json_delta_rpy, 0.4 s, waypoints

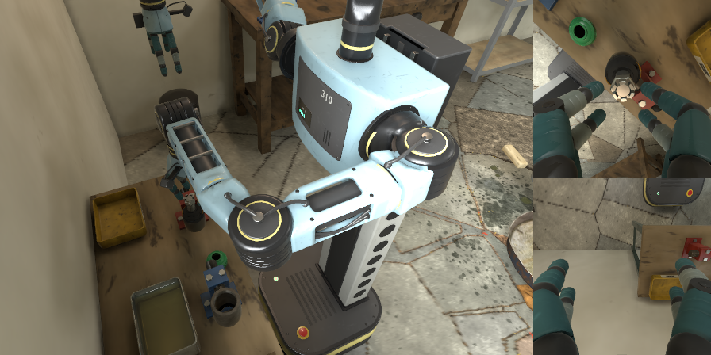R 352 -408 334, 0 0 -100, 0 100 0, 112, tips 19 -66 131, 19 66 131, -19 66 131, -19 -66 131. L 397 -71 158, 0 0 -100, 73 -68 0, 39, tips 18 28 131, 19 -27 131, -19 -27 131, -19 28 131. Base. Camera 457 494 778, -28 -63 -72, -91 41 0

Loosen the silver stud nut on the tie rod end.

{"right": {"position": {"x": -0.4, "y": 0.2, "z": -0.8}, "rotation": {"roll": -0.1, "pitch": -0.1, "yaw": 0.0}}, "left": {"position": {"x": -5.1, "y": 13.2, "z": 0.0}, "rotation": {"roll": 0.0, "pitch": 0.1, "yaw": -49.9}, "grip": 0.34, "thumb": {"thumb_x": 0.0, "thumb_y": 0.5, "thumb_z": -0.6}, "index": {"index_x": 0.0, "index_y": 0.4, "index_z": -0.1}, "middle": {"middle_x": 0.0, "middle_y": 0.2, "middle_z": 0.1}, "ring": {"ring_x": 0.0, "ring_y": 0.1, "ring_z": -0.1}}, "base": {"forward": -0.1, "left": 0.1, "turn_left": 0.0}}
